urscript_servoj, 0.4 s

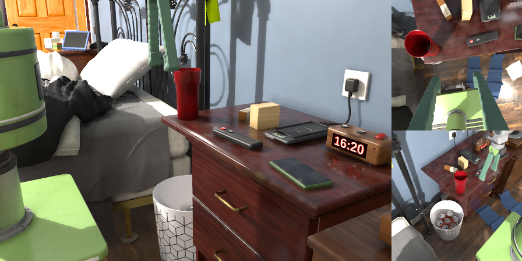R joints 12 26 124 2 27 -12, 524 -90 939, 6 0 -100, -3 -100 0, 100. Torso joints 30. Camera 117 -1016 1067, 46 83 -31, 87 -48 -1
servoj([0.2040, 0.4570, 2.1624, 0.0263, 0.4684, -0.2012])
rq_move(74)
set_torso([0.030])

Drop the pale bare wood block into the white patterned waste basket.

servoj([0.2459, 0.6070, 1.9488, 0.0518, 0.4466, -0.2416])
rq_move(105)
